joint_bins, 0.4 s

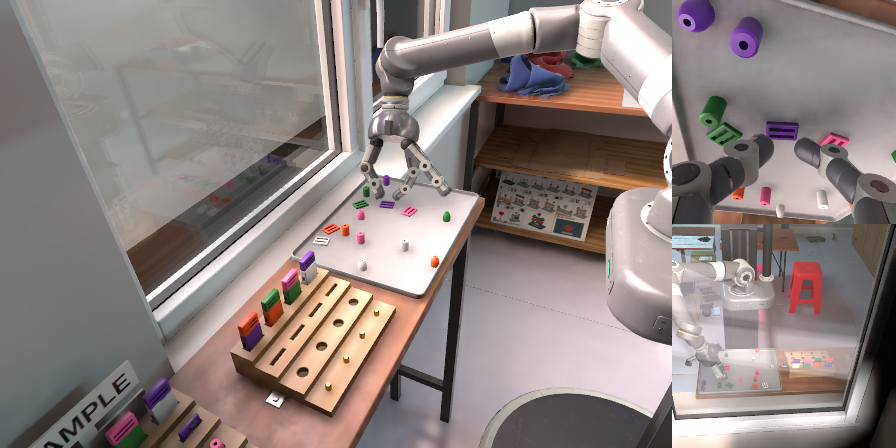R joints 70 75 80 92 157 -91 33, 587 -133 40, -6 42 -91, -99 -13 0, 17, tips 0 -21 176, 30 125 157, 0 19 178, -30 124 157. Torso joints 729. Camera 271 692 552, 40 -72 -56, -90 -44 -8

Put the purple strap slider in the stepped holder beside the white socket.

128 130 126 129 125 130 127 29 128 128 128 128 128 128 128 128 128 128 128 128 128
